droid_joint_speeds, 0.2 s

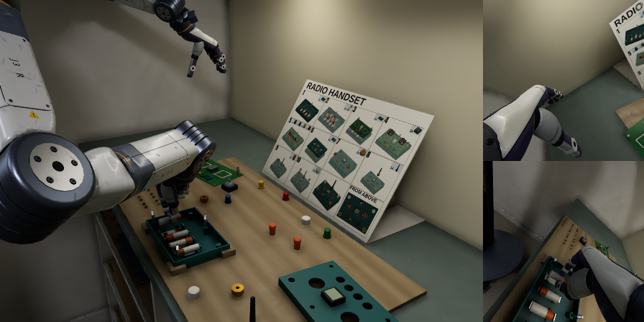R joints -6 50 -24 112 74 -61 -63, 332 -220 53, 0 0 -100, 9 100 0, 2, tips 15 34 124, 16 57 125, 7 45 63, -10 42 56, -22 41 51. L joints 93 37 -107 90 -122 56 -113, 663 167 269, 0 0 -100, -100 1 0, 96, tips 15 12 123, 21 -106 124, 4 -106 125, -13 -106 122, -28 -104 102. Torso joints 892. Base. Camera 21 -934 509, 53 75 -39, 82 -58 0

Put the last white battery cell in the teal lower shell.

[-0.04, 0.00, 0.00, -0.05, 0.02, 0.05, -0.07, 1.00, 0.000, 0.000, 0.000, 0.000, 0.000, 0.000, 0.000, 0.000, 0.000, 0.000, 0.000, 0.000, 0.000, 0.000, 0.000, 0.01, 0.01, 0.00, 0.03, -0.01, 0.01, 0.02, 0.00, 0.000, 0.000, 0.000, 0.000, 0.000, 0.000, 0.000, 0.000, 0.000, 0.000, 0.000, 0.000, 0.000, 0.000, 0.000, 0.000, 0.000, 0.000, 0.00]
